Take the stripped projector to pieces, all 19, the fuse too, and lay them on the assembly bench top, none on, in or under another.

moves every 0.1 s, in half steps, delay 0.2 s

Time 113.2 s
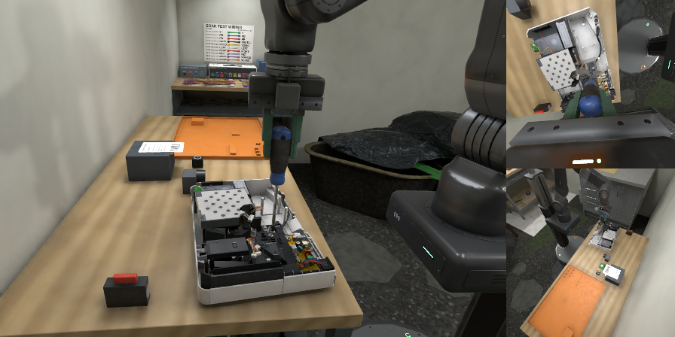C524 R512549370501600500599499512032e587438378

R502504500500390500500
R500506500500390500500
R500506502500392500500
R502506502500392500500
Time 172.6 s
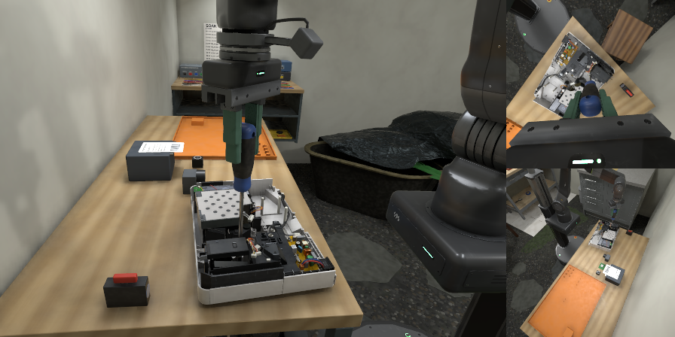C524 R497542352501600500443501418032e577442370

R502506502500438500500
R502506502500478500500
hold
hold
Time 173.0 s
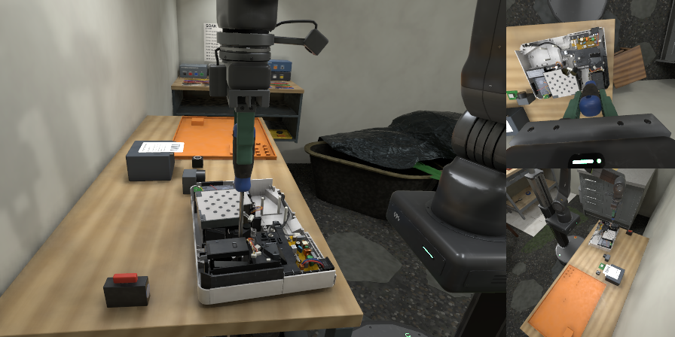C524 R497542352501600501517500401032e577442370

R500500500
R500494500
R502488500
R504486502500508502500
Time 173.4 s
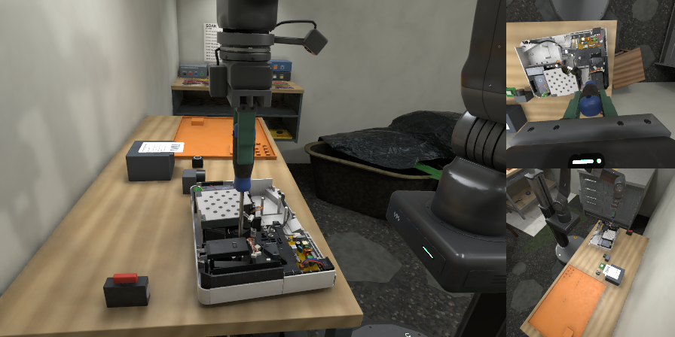C524 R497542352501600501518500402032e577442370

R504490502500544502500
R502496502500586502500
R502498502500604500500
R502500502500606500500
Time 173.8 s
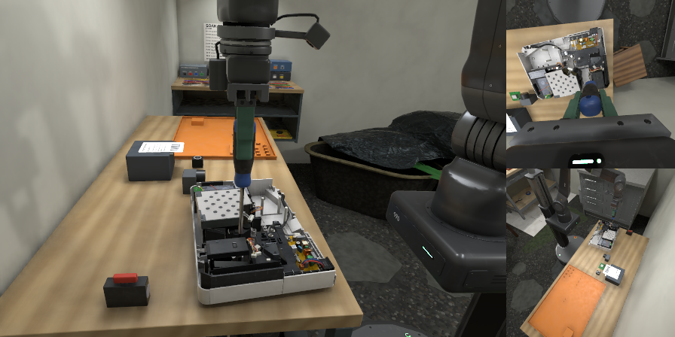C524 R497540352501600501504501400032e578442371

R502500502502608500500
R502498502502608500500
R502498502502606502500
R502498502500606502500
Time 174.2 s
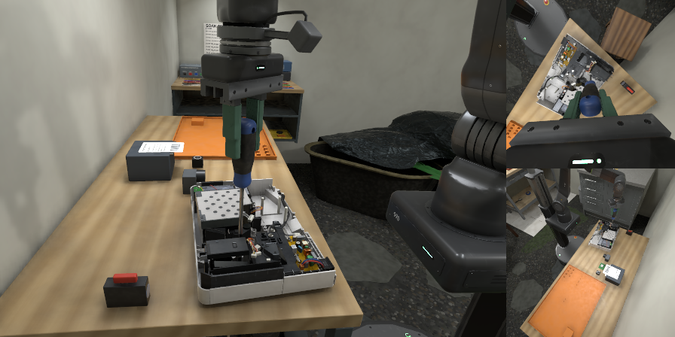C524 R497541352501600501431501428032e578442371

R502498502500608502500
R502498502500608500500
R502498500500608500500
R502498502502608500500
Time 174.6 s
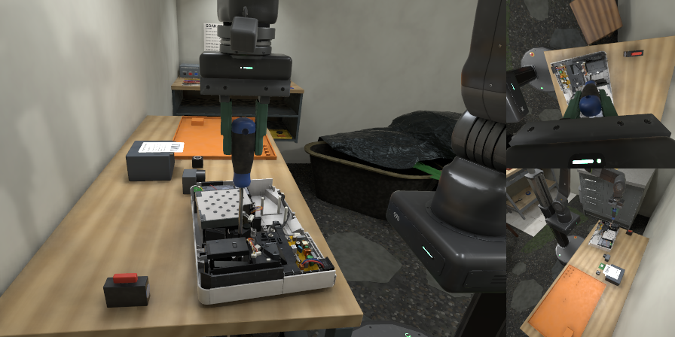C524 R497541352500600501400500501032e578442371

R502496502502608500500
R500496502500608502500
R500498500500608502500
R502498500500608500500
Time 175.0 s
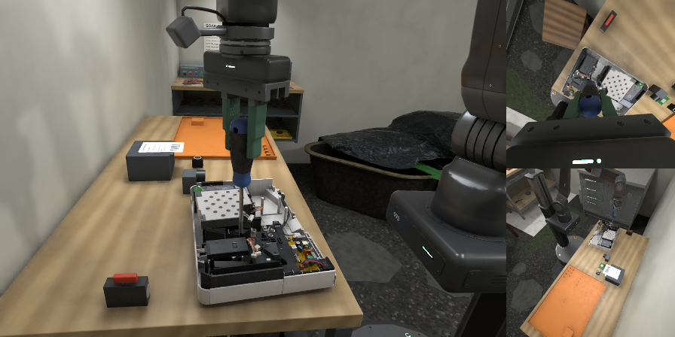C524 R497541352501600501433500574032e578442371

R502498500500606500500
R502498502500606502500
R504500502502608502500
R504498502500608500500
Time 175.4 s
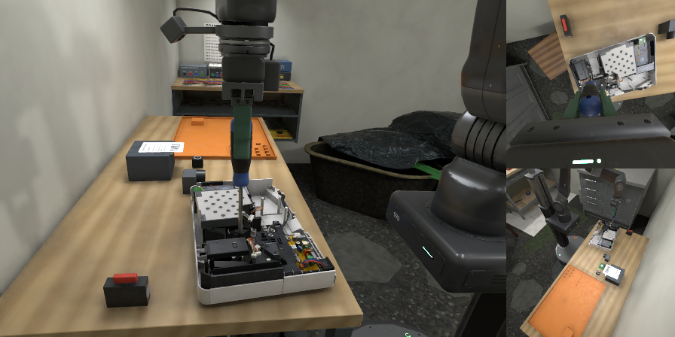C524 R496540352501600501508499600032e577442371

R502498502500608500500
R502498502500608502500
R502500502502608502500
R502498500500600500500
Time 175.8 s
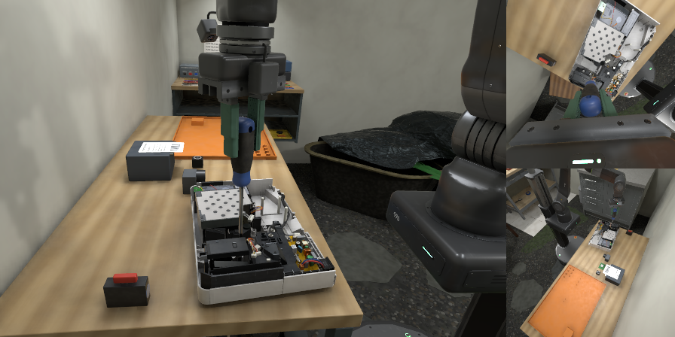C524 R497541352501600500578499562032e578442371

R502498500500562500500
hold
hold
R502498502500500500500
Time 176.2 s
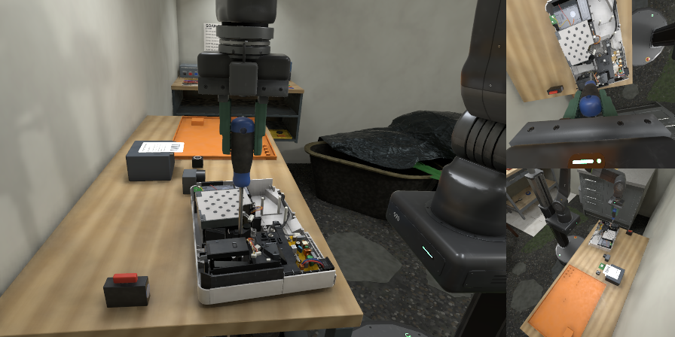C524 R496541352501600501600499499032e577442371

hold
R504504502
R504508502
R502510502
R502508500500494500500
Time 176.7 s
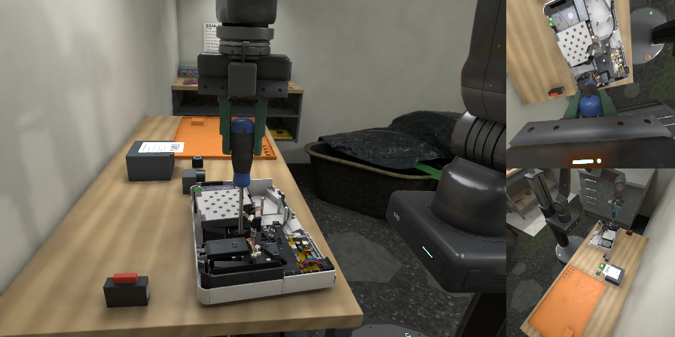C524 R497541352501600501600499498032e577442371

R502506502500456500500
R502506502500414500500
R502506502500396500500
R502506502500392500500
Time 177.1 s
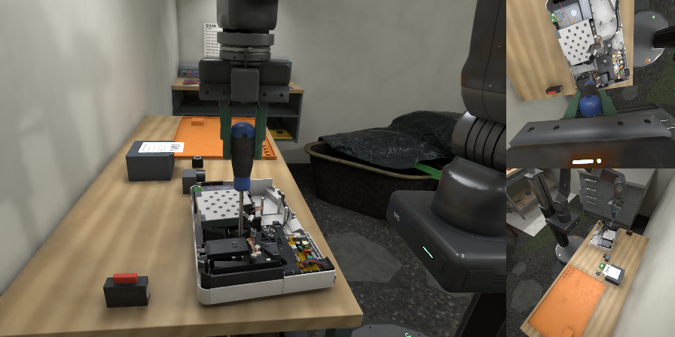C524 R497542352501600500600499504032e577442370

R502506502500390498500
R500504500500390498500
R500504500500392500500
R502504502500392500500
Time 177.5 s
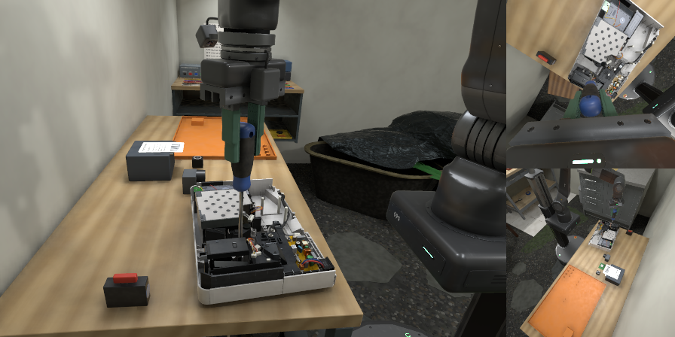C524 R497542352500600500560500580032e577442370

R502504502500392500500
R502504502500390500500
R502504502500390500500
R502504502500392500500
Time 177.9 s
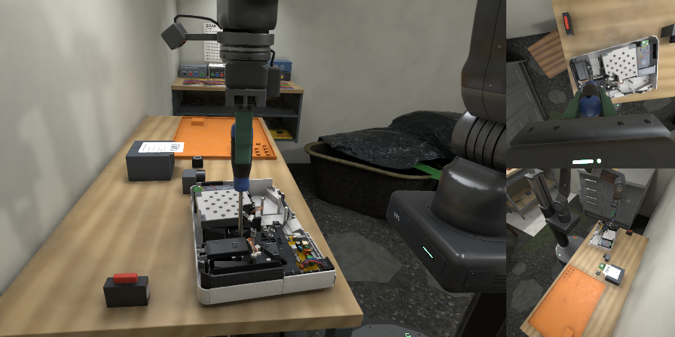C524 R497542351501600500483500599032e577442370

R502504502500392500500
R502504502500390500500
R502504502500390500500
R502504502500392500500
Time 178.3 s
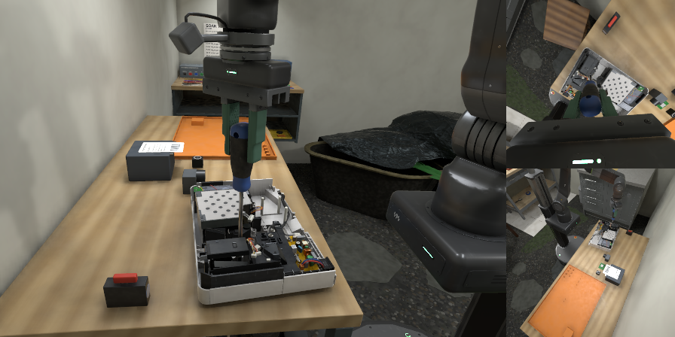C524 R497542351501600500417501555032e577442370

R500504502500392500500
R500504502500392500500
R500504502500392500500
R502506502500390502500
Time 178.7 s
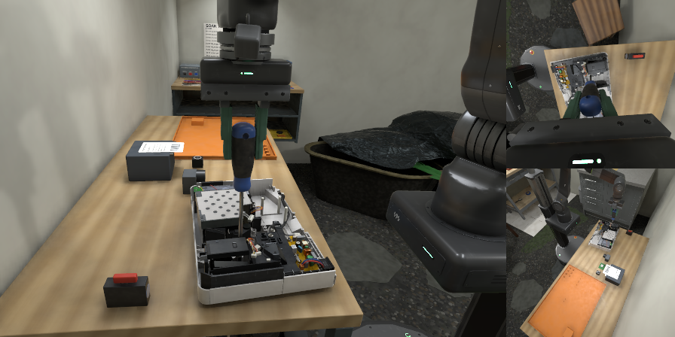C524 R497542351501600500403501476032e577442370

R502506502500390502500
R500506500500392500500
R500506500500392500500
R502506502500398500500
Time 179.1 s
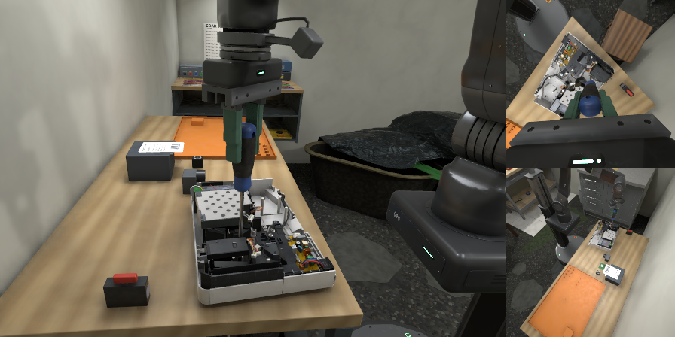C524 R497542352501600500451501413032e577442370

R502506502500436502500
R502506502500476500500
R500506502500496500500
hold
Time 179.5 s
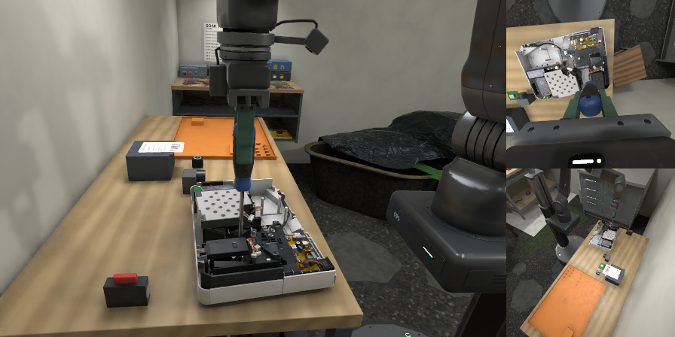C524 R497542352501600501516500401032e577442370

hold
R502500502
R502494502
R502488502
R502486502500506502500
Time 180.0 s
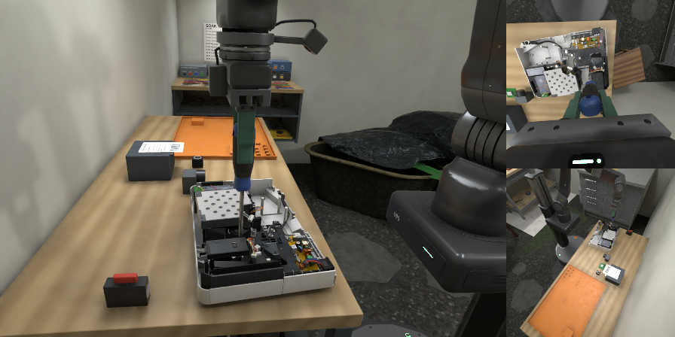C524 R497542352501600500518500402032e577442370

R502490500500544502500
R502496500500586500500
R500498502500604500500
R500500502502608500500
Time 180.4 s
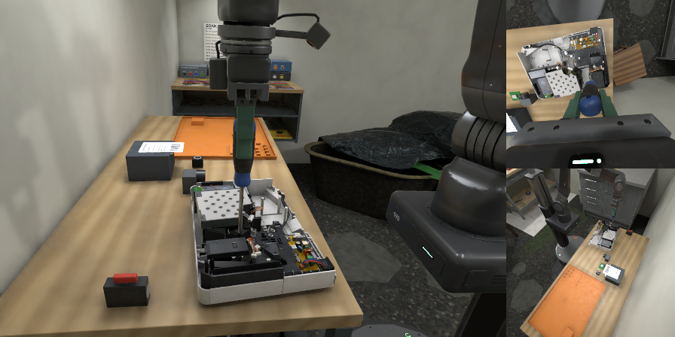C524 R497540352500600501503500400032e578442371

R502498502502608500500
R504498500500606502500
R504498502500608502500
R502498502502608500500
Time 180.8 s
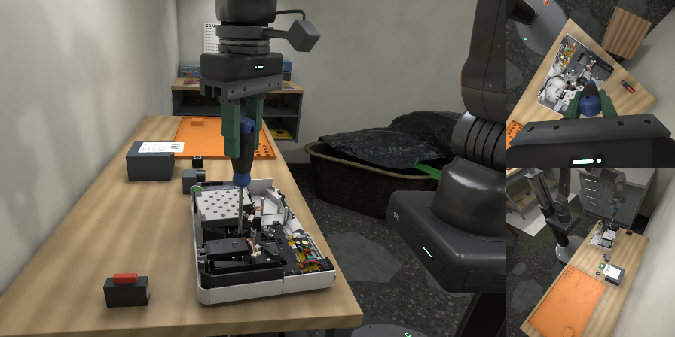C524 R497540352501600501430501428032e577442371

R500498502502608500500
R500498502500608500500
R502498502500606502500
R502498500500606502500
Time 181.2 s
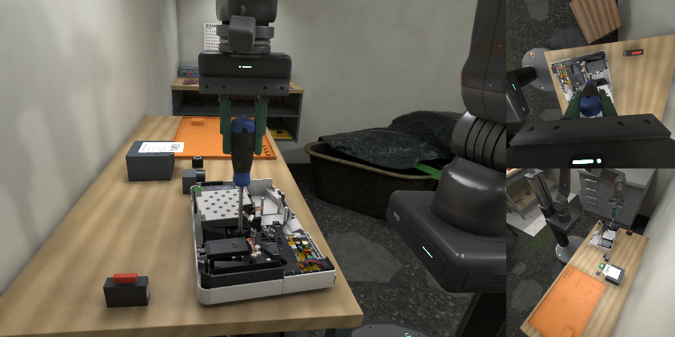C524 R497540352501600501400501502032e578442371

R504498500500608500500
R502498502500608500500
R502498502502608500500
R502498502502608500500
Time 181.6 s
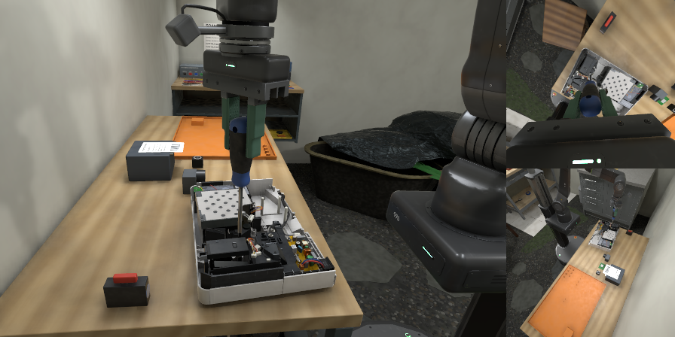C524 R497540351501600501426500567032e578442371

R502498500500608502500
R502498502500608502500
R504498502500608502500
R502498500500608500500
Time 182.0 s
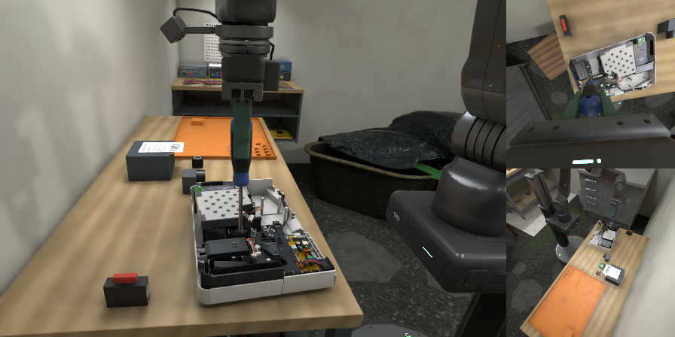C524 R496540352501600501509499600032e578442371

R502498500500606500500
R502500502502606502500
R504500502502608502500
R504498500500600502500
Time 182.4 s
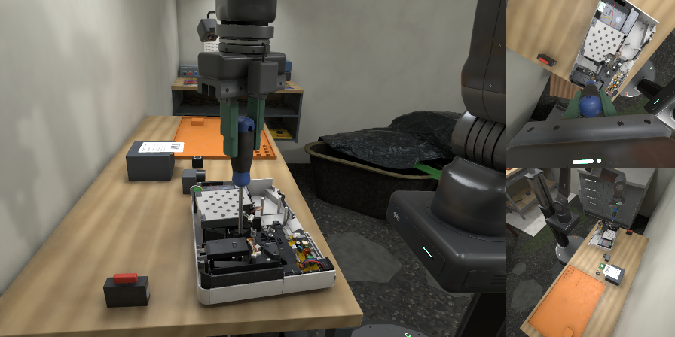C524 R496540352501600500579499562032e577442371

R502498502500562500500
R502498502500522500500
hold
hold
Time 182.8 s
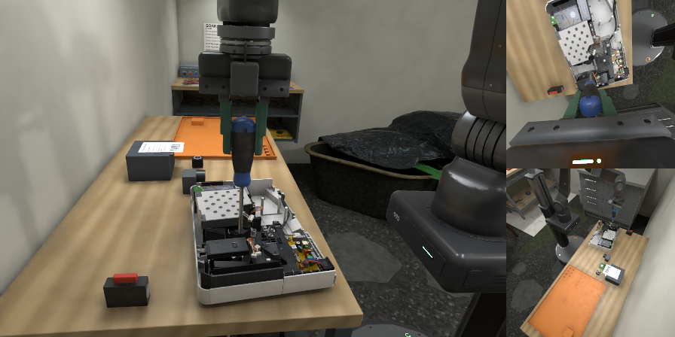C524 R497541352501600501600499499032e578442371

R504502500
R504508500
R502508502
R502506502500494500500
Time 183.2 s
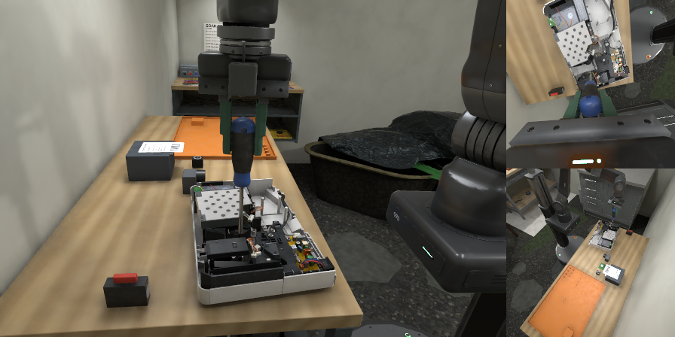C524 R497541352501600501600499497032e578442371

R502504502500456500500
R502504502500414500500
R502504504500394498500
R502504504500392498500
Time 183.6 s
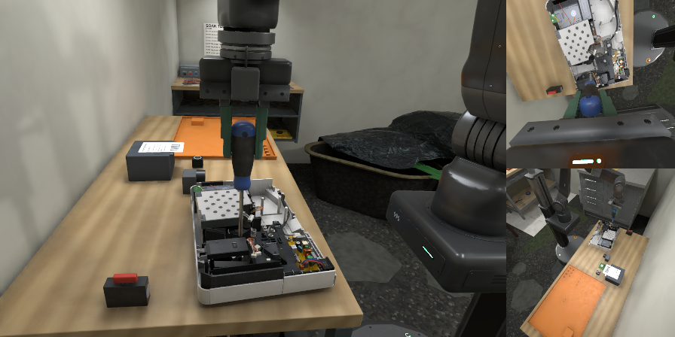C524 R497542352500600501599499511032e577442370

R502504502500392498500
R502504500500392498500
R502504500500390498500
R502504502500390500500
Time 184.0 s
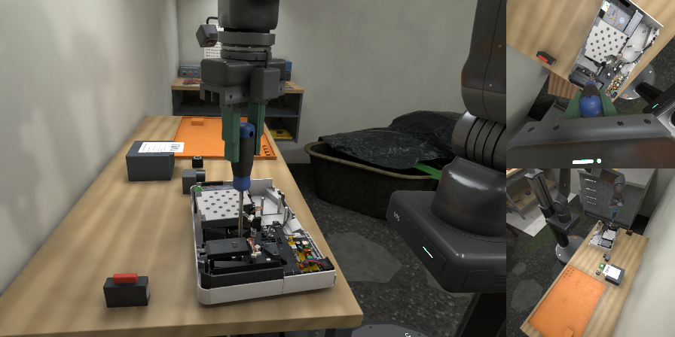C524 R497542352500600500561500579032e577442370

R502504502500392500500
R500504502500392498500
R500504502500390498500
R502504502500390500500
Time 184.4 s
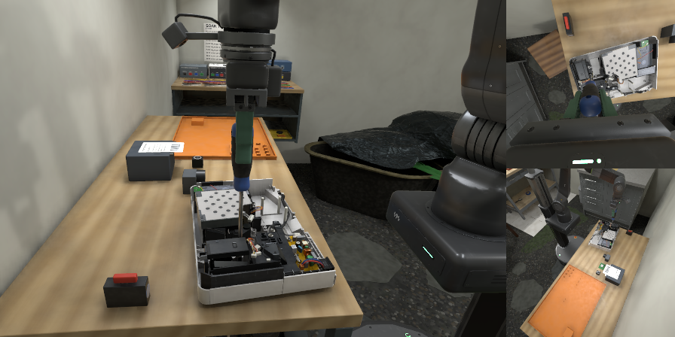C524 R497542351500600500483500599032e577442370

R504504502500392500500
R502504502500392500500
R502506502500392500500
R502506502500392500500
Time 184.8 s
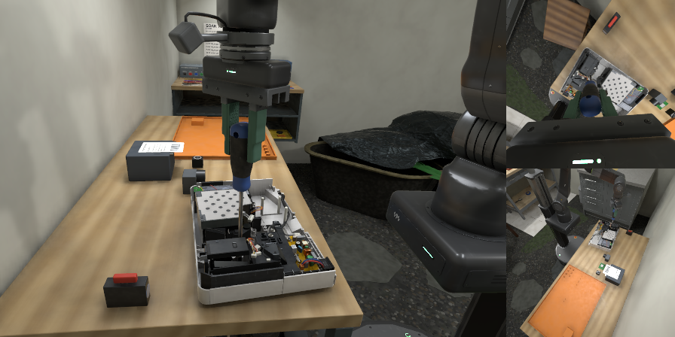C524 R497542351501600500416501555032e577442370

R502504502500390500500
R502504502500390500500
R502504502500392500500
R500504502500392500500
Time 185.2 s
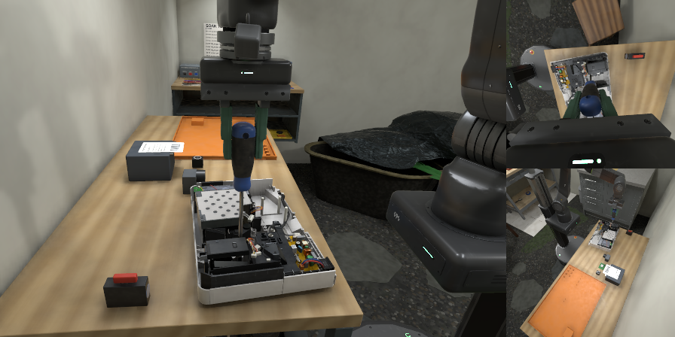C524 R497542351501600500403501476032e577442370

R500504502500390500500
R500506502500390500500
R502506502500392500500
R502504502500400500500
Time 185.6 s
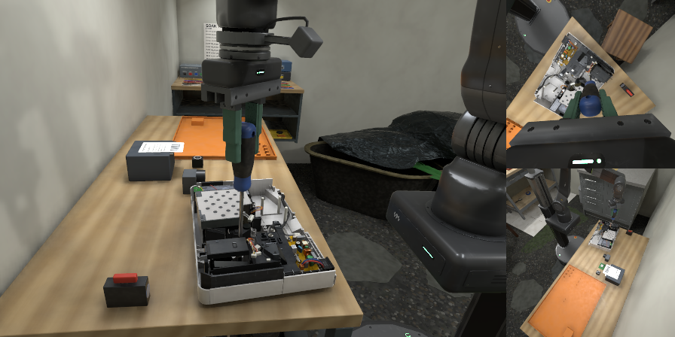C524 R497542351501600500443501418032e577442370

R502504502500436500500
hold
R502506502500496500500
hold
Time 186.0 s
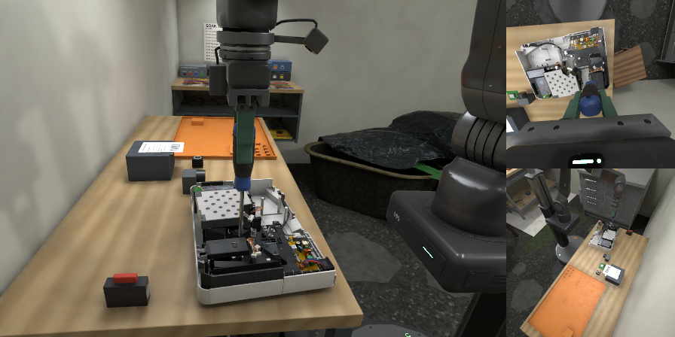C524 R497542351501600501517500401032e577442370

hold
R502500500
R502494500
R502490502
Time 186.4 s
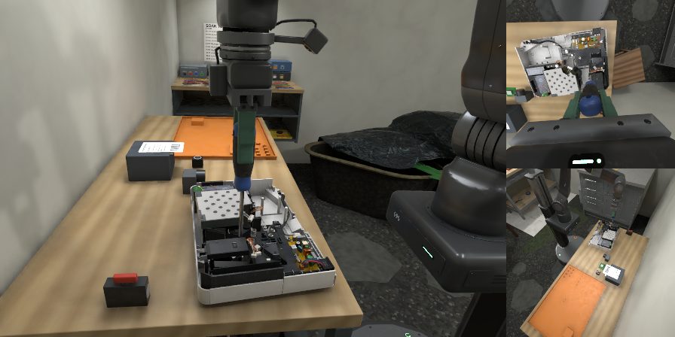C524 R497542352501600501518500402032e577442370

R502488502500508502500
R500492502500546502500
R500496502500586500500
R502498502500604500500
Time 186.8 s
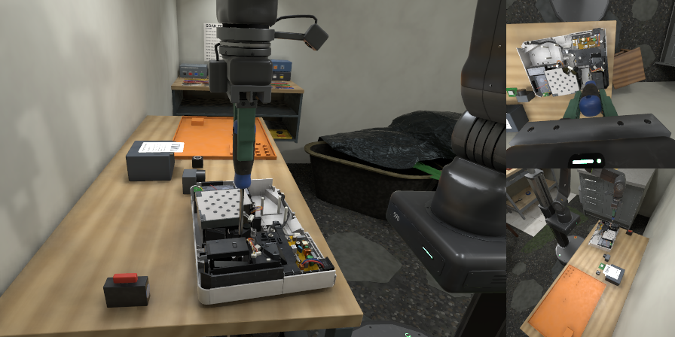C524 R497541352501600501518501402032e578442370

R502498502500606502500
R502498502502606502500
R502498500502608500500
R502498500500608500500
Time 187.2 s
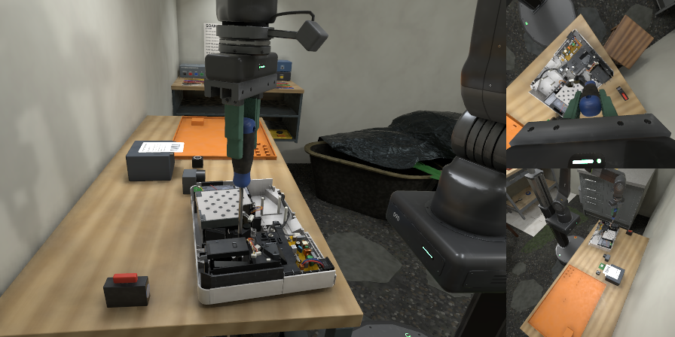C524 R497541352501600500455501410032e578442371

R502498500500608502500
R504498502500608502500
R504498502500606500500
R502498502500606500500
